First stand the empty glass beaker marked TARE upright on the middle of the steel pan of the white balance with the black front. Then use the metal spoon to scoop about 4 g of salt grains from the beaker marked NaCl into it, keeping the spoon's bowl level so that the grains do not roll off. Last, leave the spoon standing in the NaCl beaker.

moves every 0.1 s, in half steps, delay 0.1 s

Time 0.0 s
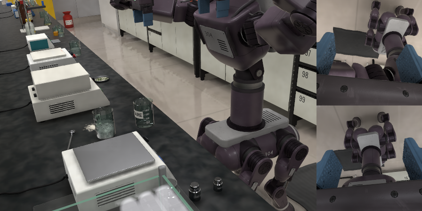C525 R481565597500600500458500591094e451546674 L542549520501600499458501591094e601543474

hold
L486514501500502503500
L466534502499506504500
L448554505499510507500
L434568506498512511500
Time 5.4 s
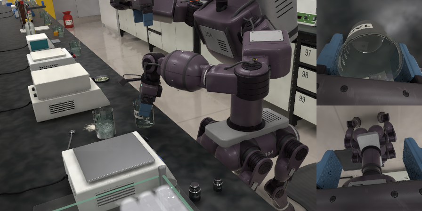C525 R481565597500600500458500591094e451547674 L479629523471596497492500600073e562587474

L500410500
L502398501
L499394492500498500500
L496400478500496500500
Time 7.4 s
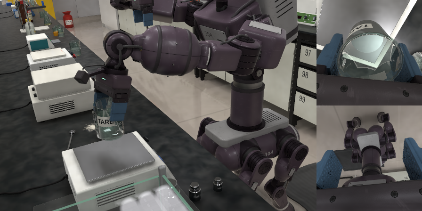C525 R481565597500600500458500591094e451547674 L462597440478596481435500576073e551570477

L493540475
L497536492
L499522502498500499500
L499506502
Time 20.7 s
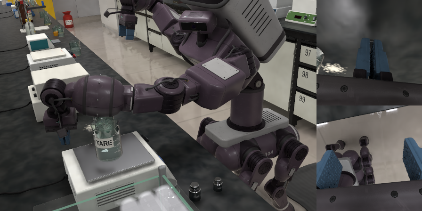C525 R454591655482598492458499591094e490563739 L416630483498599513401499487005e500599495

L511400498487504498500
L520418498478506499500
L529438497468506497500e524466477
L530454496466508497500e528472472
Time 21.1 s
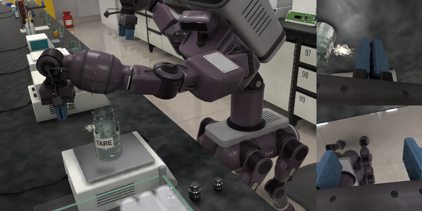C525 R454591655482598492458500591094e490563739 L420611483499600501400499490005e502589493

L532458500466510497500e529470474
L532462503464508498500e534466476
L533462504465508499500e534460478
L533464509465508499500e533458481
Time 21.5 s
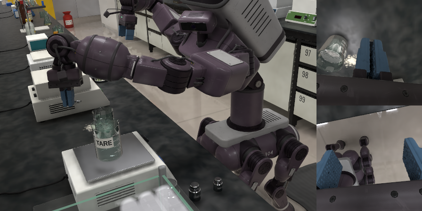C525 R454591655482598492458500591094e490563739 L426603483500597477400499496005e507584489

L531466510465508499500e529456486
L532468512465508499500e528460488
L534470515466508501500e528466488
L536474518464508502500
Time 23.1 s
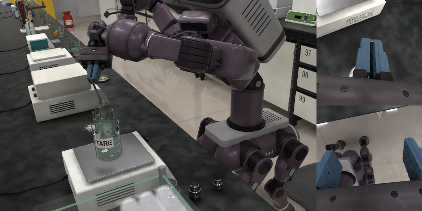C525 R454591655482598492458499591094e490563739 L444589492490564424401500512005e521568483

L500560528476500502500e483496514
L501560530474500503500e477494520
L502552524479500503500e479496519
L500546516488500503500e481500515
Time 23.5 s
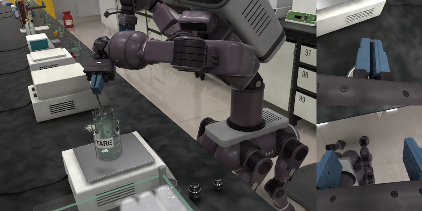C525 R454591655482598492458499591094e490563739 L444601498489548413401500513005e516568487

L500542507496500500500
L498538501
L501528497511500498500
L501516495522500499500
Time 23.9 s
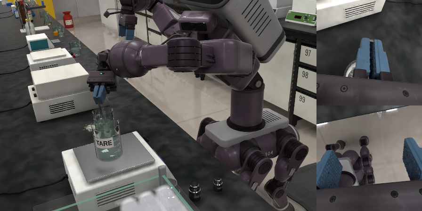C525 R454591655482598492458500591094e490563739 L444609499489545411401500513005e514570487

L500508488530500496500
L497502483535500493500
L495492475538500494500
L495484471537500497500e530494480
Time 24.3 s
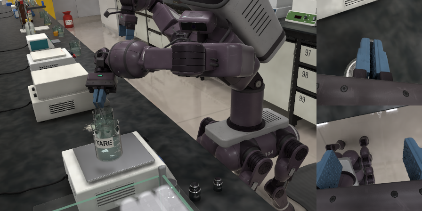C525 R454591655482598492458500591094e490563739 L444611496491565425401500513005e519572482

L497488467537500497500
L496494470536502495500
L496504472536502495500
L497508474536500495500
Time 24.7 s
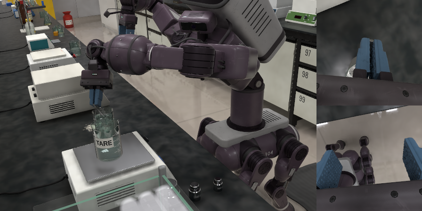C525 R454591655482598492458500591094e490563739 L443610490493584446401500513005e525573479

L498510476536500495500
L497514479539500496500
L496518481537500497500
L498522485536500495500
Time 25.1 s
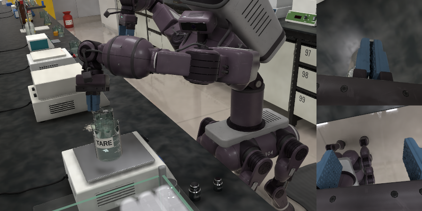C525 R454591655482598492458500591094e490563739 L442612485496595468401500513005e527576476

L497520488536500495500e500514496
L498516489536500495500
L499510491535500496500
L499508494530500496500
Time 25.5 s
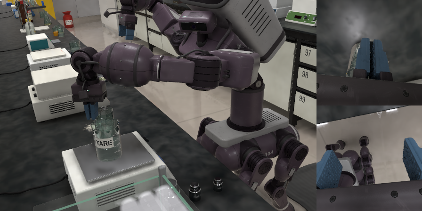C525 R454591655482598492458500591094e490563739 L442616482499600496401500512005e527579475

L499504494521500497500
L501502497512500497500
L500500500506500499500
hold
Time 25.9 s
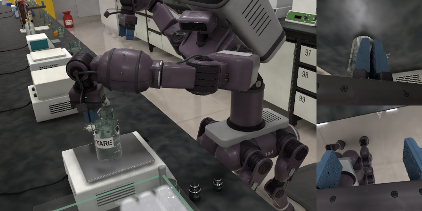C525 R454591655482598492458499591094e490563739 L442617481502599513401500512005e526582475

hold
hold
hold
hold
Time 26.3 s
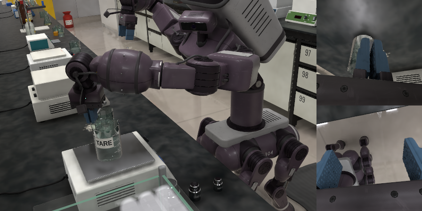C525 R454591655482598492458499591094e490563739 L442617481502599514401500512005e526583475

L501474490
L502444480
L506424474
L506420471e492464514
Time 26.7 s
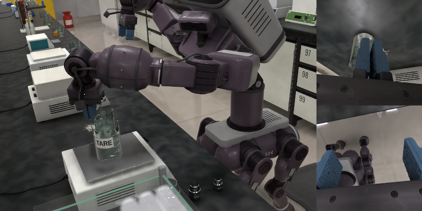C525 R454591655482598492458499591094e490563739 L442611479502599514401500512005e526581476

L510420464500496500500e496462514
L515426459500490500500e502466511
L529440451500482500500
L540458445500472500500
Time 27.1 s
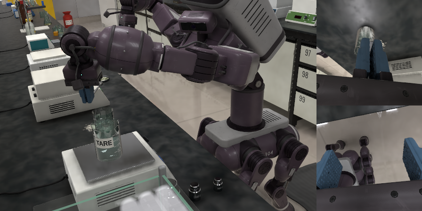C525 R454591655482598492458499591094e490563739 L445592470501599514400500507005e526572478

L548480442500466500500
L550494446500464500500
L551498448502464499500
L551500448502464499500
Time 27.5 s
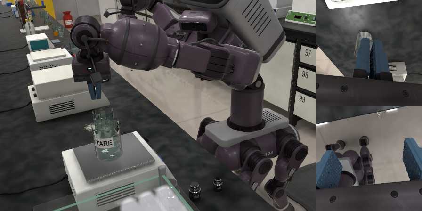C525 R454591655482598492458500591094e490563739 L454589460498599514401500485005e534572474

L550502446500464500500
L550502446500464500500e550500483
L551500448500462500500e547494485
L551500448500462500500
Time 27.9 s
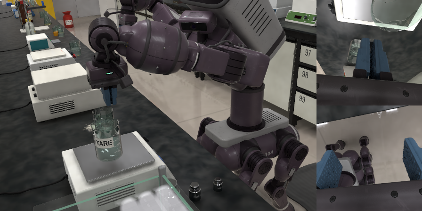C525 R454591655482598492458500591094e490563739 L465589448494599513409500458005e544572470

L551500448500464500500
L550502446500464500500
L548500447499464498500
L547502445500466500500
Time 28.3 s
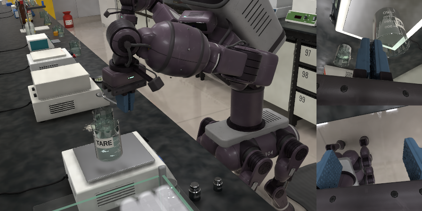C525 R454591655482598492458500591094e490563739 L476589437490599511424500435005e553573467

L539508443500474500500
L531514441500484500500
L517514446496492500500
L512510456489498502500
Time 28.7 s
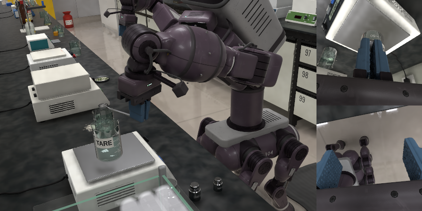C525 R454591655482598492458500591094e490563739 L485591423489599508439500421005e557575466

L504502475478502506500
L501498490468504509500
L500494500465504511500
L498492501465504511500
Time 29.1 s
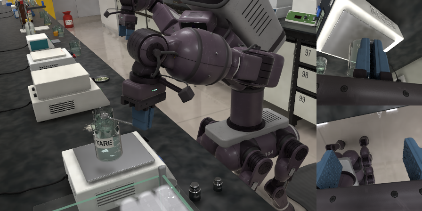C525 R454591655482598492458500591094e490563739 L486591418484598490438483423005e564575464

L497492499467504510500
L497492499467502510500
L498492501465504511500
L498490501464506509500
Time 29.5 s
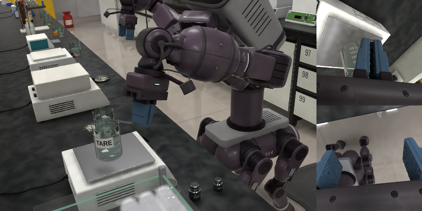C525 R454591655482598492458500591094e490563739 L486590418477592469439462431005e571576464

L498490501466508508500
L496492500467510510500
L496492500467510510500
L497492502466510508500
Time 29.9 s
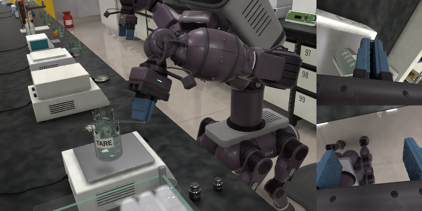C525 R454591655482598492458500591094e490563739 L485588418467577445439439450005e581578464

L497490502466510508500
L497490502467510510500
L495490503467512510500
L495490503467514510500
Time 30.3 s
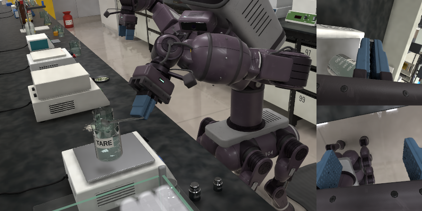C525 R454591655482598492458500591094e490563739 L484585419458558430440425473005e587579464

L495490503467516507500
L495490503467516507500
L493488504467516507500
L493488504467516507500
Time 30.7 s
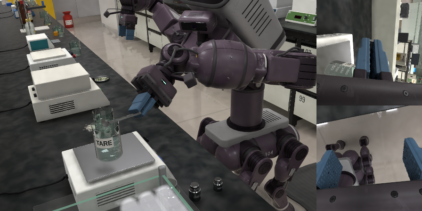C525 R454591655482598492458500591094e490563739 L483583420446537424443418500005e593579465

L493490504472516507500
L495492503476514507500
L497494502480510505500
L499496503486506504500
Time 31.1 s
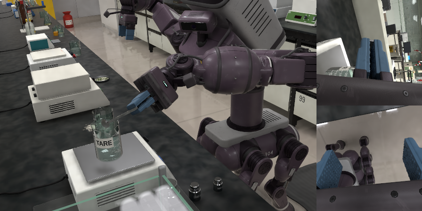C525 R454591655482598492458500591094e490563739 L481581421437519425448418523005e596580466

hold
L500498500
hold
hold
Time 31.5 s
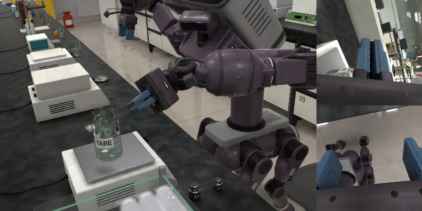C525 R454591655482598492458499591094e490563739 L481581421435515425450418528005e597580466

hold
hold
hold
hold
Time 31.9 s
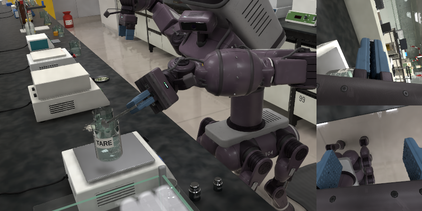C525 R454591655482598492458499591094e490563739 L481580421435515425450418528005e597580466

hold
hold
hold
hold
